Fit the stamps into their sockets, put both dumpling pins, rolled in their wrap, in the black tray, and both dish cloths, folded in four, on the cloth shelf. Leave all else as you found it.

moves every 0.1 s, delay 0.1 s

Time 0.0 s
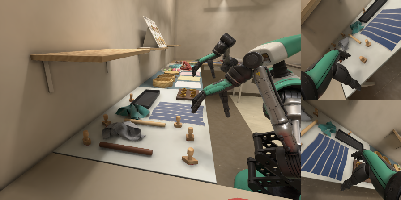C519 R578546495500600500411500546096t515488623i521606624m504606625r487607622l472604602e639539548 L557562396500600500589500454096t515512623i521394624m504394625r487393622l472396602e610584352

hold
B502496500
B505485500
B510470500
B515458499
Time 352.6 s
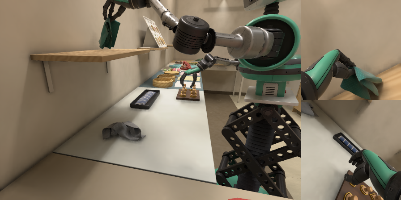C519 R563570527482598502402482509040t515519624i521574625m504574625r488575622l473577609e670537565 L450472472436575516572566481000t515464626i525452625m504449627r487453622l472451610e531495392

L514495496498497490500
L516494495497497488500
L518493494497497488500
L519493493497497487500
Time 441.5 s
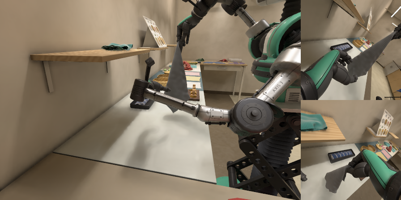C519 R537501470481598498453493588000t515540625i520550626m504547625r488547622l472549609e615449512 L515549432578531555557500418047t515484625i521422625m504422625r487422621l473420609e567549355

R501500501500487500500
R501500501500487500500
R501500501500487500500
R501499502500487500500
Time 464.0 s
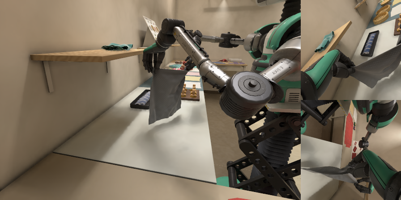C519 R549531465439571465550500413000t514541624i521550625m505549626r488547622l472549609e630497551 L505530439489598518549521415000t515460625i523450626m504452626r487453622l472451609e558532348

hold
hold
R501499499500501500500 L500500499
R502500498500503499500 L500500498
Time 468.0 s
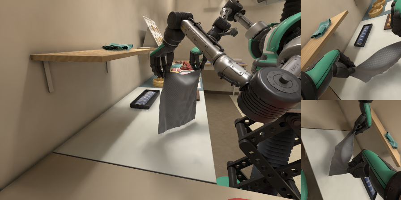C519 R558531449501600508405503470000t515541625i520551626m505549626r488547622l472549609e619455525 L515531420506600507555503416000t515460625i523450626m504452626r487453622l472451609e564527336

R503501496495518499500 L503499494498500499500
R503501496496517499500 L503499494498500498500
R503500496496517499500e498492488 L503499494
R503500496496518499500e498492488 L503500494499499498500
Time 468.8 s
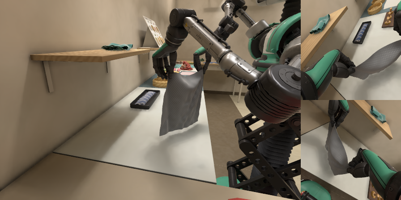C519 R561532445505600493403506523000t515541625i520551626m505549626r488547622l472549609e616450515 L518531415511599504556497417000t515460625i523450626m504452626r487453622l472451609e566525332

R504500495498518501500 L503501493
R504500495498518500500 L503500494499499499500
R504500495498517500500 L503500494498499498500
R504500495498517501500 L503500494
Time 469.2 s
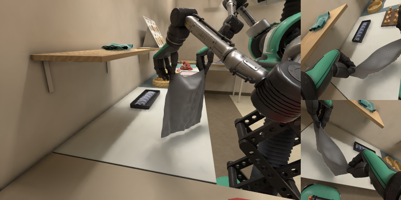C519 R562532443501599488413507549000t515541625i520551626m505548626r488547622l472549609e614447508 L519531412513599503557495418000t515460625i523450626m504452626r487453622l472451609e568524330

R504500496498517501500e498495482 L504500494499500498500
R504501496498515500500e499496484 L504500494499500498500
R503501497499513500500 L503501495
R502500498499509500500 L502501497
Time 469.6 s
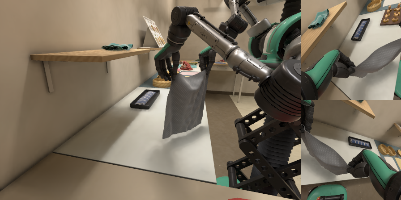C519 R564532441497599485427508568000t515541625i520551626m505548626r488547622l472549609e613445501 L521532409515599501557492419000t515460625i523450626m504452626r487453622l472451609e569523328

R501500499499505500500 L501500498500500499500
R501500499499503500500
L500500500
hold
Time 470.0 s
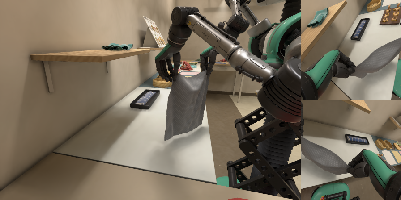C519 R564533440495599484435509575000t515541625i520551626m505548626r488547622l472549609e613445499 L521532408517599501557491419000t515460625i523450626m504452626r487453622l472451609e569522327

hold
hold
hold
hold
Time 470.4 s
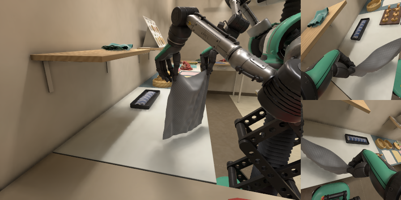C519 R564532440495599484435509575000t515541625i520551626m505548626r488547622l472549609e613445499 L521532408517599501557491419000t515460625i523450626m504452626r487453622l472451609e569522327

hold
hold
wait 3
R500500502 L500501501
R499501503500500499500 L498502502499500501500
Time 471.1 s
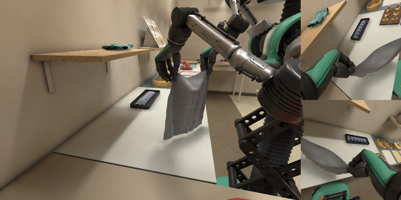C519 R564532440495599484435509575000t515541625i520551626m505548626r488547622l472549609e613445499 L521532408517599501557491419000t515460625i523450626m504452626r487453622l472451609e569522327

R498503504 L496504503498500501500
R497504506501500498500 L495506505
R496505509501500498500 L494509506498500501500
R496506510500500498500 L493511507498500501500
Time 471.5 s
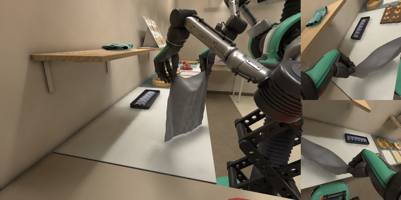C519 R563534442497599485435509575000t515541625i520551626m505548626r488547622l472549609e612446500 L520534409516599499557490419000t515460625i523450626m504452626r487453622l472451609e568523329

R495509510 L492512509498500500500
R494511511499500499500 L493512510
R493512511499500499500 L493512510499500500500
R493512510499500499500 L493512509499500500500
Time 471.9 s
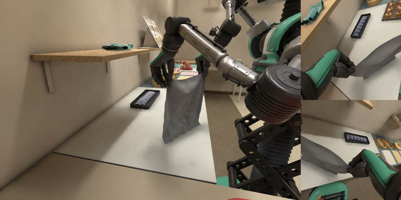C519 R561538446499599484435511575000t515541625i520551626m505548626r488547622l472549609e611448503 L516539413516599496557488419000t515460625i523450626m504452626r487453622l472451609e565526333

R493511509499500499500 L494512509499500500500
R493511509e493510509 L494511509499500500500
R493512509e491514512 L492512509499500499500
R492512510499500499500e492514512 L491513510499500499500
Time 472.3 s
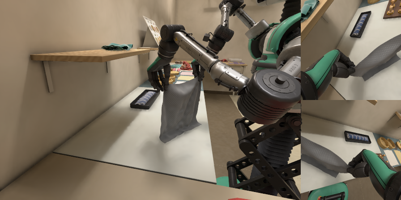C519 R558543450501599483435513575000t515541625i520551626m505548626r488547622l472549609e608452506 L513544417516599495557486419000t515460625i523450626m504452626r487453622l472451609e563529337

R492512511e493515513 L491514510
R492511511e493517515 L492512510499500500500
R493511511499500500500 L493512511
R493511510 L493510511
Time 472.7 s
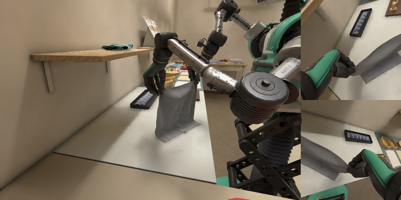C519 R554548455502598482435515575000t515541625i520551626m505548626r488547622l472549609e605459512 L510550421518598493557484419000t515460625i523450626m504452626r487453622l472451609e561531342

R493511510 L493510511499500500500
R493511511 L493509510
R492511511 L493510510
R492512511 L492511510
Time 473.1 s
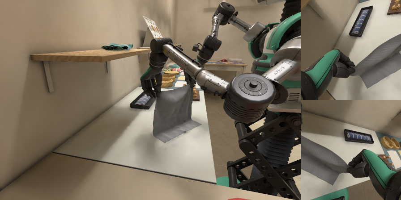C519 R551553459502598481435516574000t515541625i520551626m505548626r488547622l472549609e604462515 L506555426518598492557483419000t515460625i523450626m504452626r487453622l472451609e559533347

R492512511 L493511510501500501500
R493512511 L493511510
R493511510501500501500 L493511510502500501500
R493511510502500502500 L493510510
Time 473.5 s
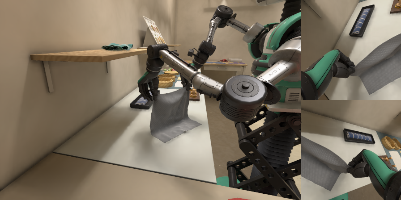C519 R548559464502598481435516574000t515541625i520551626m505548626r488547622l472549609e603465517 L503560430518598492557484419000t515460625i523450626m504452626r487453622l472451609e558535352

R493511509502501502500 L493510509502499502500
R493511510502501502500 L493510509502499502500
R493510509502500502500 L494511509502500501500
R494510509502500501500e497503498 L493510509502500502500
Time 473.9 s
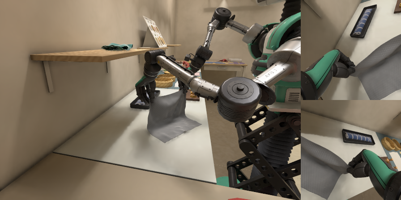C519 R544564468500599484435512575000t515541625i520551626m505548626r488547622l472549609e601468517 L500565434516599496558487419000t515460625i523450626m504452626r487453622l472451609e557536355

R494508508502500501500e498502499 L494509508502500502500
R495506506e498502499 L496508506
R497504504501500501500 L497505504
R499502502 L499502503501500501500
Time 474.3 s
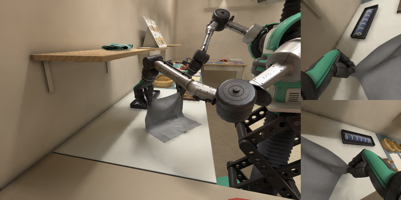C519 R541568472499599486435509575000t515541625i520551626m505548626r488547622l472549609e600470517 L497569438514599498558490419000t515460625i523450626m504452626r487453622l472451609e557538358

R500501501 L500501501
L500500500
hold
hold
R501501499 L501501499
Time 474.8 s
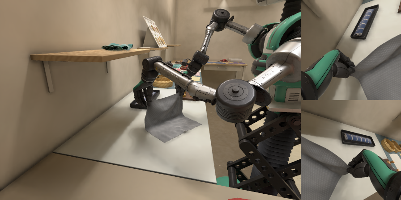C519 R541568473498599487435509575000t515541625i520551626m505548626r488547622l472549609e600470517 L496570439513599499558491419000t515460625i523450626m504452626r487453622l472451609e557538358

R502502498501500501500 L502502498501500501500
R503503495503500502500 L503503495503500502500
R504503493504500503500e494506495 L504504492504500503500
R507505490504500504500e493511498 L506505489505500503500
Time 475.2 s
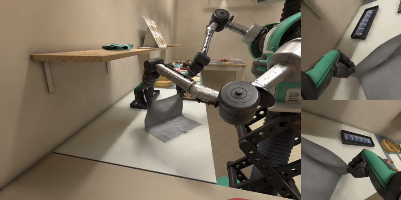C519 R542569471496599490435505575000t515541625i520551626m505548626r488547622l472549609e599470515 L497571437511599501558494419000t515460625i523450626m504452626r487453622l472451609e559539356

R508507489505500505500e491516498 L508505489506500504500
R508508489506500505500e489517494 L508505488506500504500
R509508489506500505500e489518493 L509507487506500504500
R509508488506500505500e489520493 L508506488506500504500
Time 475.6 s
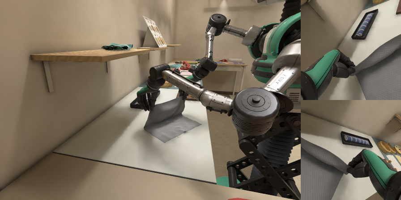C519 R545572467489599497434495575000t515541625i520551626m505548626r488547622l472549609e595476514 L500573433505599510558505419000t515460625i523450626m504452626r487453622l472451609e565542347

R509508488505500505500e489523493 L508508488506500504500
R509508489505500505500e491522494 L507507488506500504500
R509509490505500504500e491525493 L508508488505500503500
R508508489504500504500e492525492 L509507488505500503500
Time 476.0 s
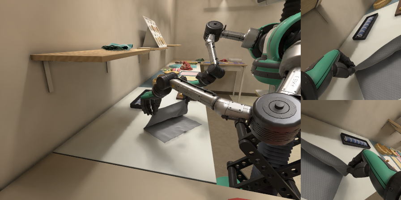C519 R548576463482598505435484574000t515541625i520551626m505548626r488547622l472549609e591486511 L503576428499598519557516420000t515460625i523450626m504452626r487453622l472451609e572542338

R509509489504500504500e493525493 L509509488505500503500
R508506489504500504500e494522490 L507506488505500503500
R508509490504500504500e494519487 L508509488504500503500
R507510490504500504500 L507509488504500503500
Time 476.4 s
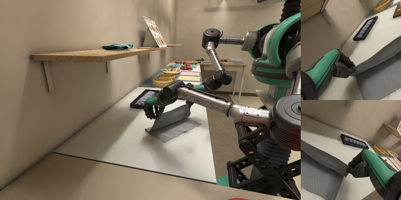C519 R552579458476596511437476573000t515541625i520551626m505548626r488547622l472549609e587496507 L507580423494597525556524421000t515460625i523450626m504452626r487453622l472451609e579541330

R507510491504500503500 L507509489504500503500
R507511491504500503500e496518486 L508510489504500502500
R507511491504500503500e498525490 L509510489504500502500
R507511491504500503500e500528491 L508510490504500503500
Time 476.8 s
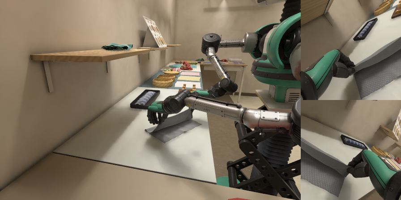C519 R555584454471594517438468572000t515541625i520551626m505548626r488547622l472549609e585503501 L510584418490594531555531423000t515460625i523450626m504453626r487453622l472451609e584538324

R507511490504500503500e501528490 L507511490504500503500
R507511490503500503500e502527490 L506511491504500502500
R506512490503500503500e502523489 L506511491503501502500
R506511492503500503500e500513485 L506511491503501503500
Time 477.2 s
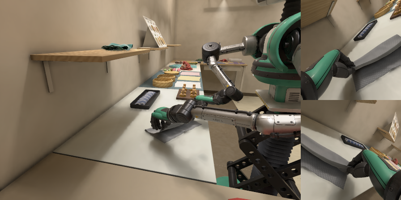C519 R558589450467592522439462570000t515541625i520551626m505548626r488547622l472549609e586514497 L513588414486592537554538425000t515460625i523450626m504453625r487453622l472451609e589536321

R506511493503500503500e498504482 L505512492503500502500
R505510494502500502500e498501484 L504511493502500501500
R504508496501500501500e499502488 L503508495502500501500
R503506498501500501500e500502493 L502506497
